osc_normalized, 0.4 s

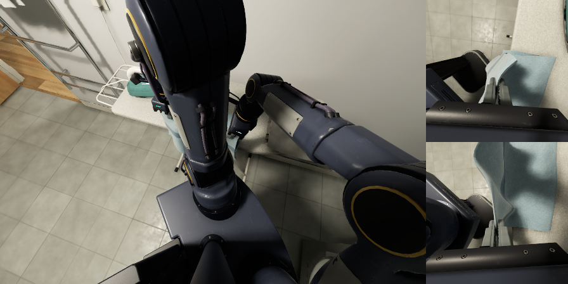R 184 290 1062, -24 14 -96, 68 73 -7, 5. L 33 459 1059, -9 -1 -100, 68 73 -7, 5. Camera 0 58 1584, 20 39 -90, 89 -46 0

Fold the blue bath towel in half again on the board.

[-0.003, -0.002, -0.037, 0.000, 0.000, 0.000, 1.00, 0.001, 0.000, -0.029, 0.000, 0.000, 0.000, 1.00]
